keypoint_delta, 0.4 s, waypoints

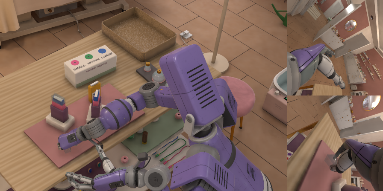R -248 1635 1323, -27 82 51, -88 0 -48, 12, tips 15 25 124, 16 62 126, 7 44 69, -10 40 61. L -104 1110 838, -70 7 71, 67 -26 69, 96, tips 15 12 123, 21 -106 124, 4 -106 125, -13 -107 122. Base. Camera 1697, 4 70 71, 100 -6 0

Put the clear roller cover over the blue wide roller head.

R524424560514500501533500520t502519495i502482494m500500497r500501496 L500500500 B500500500
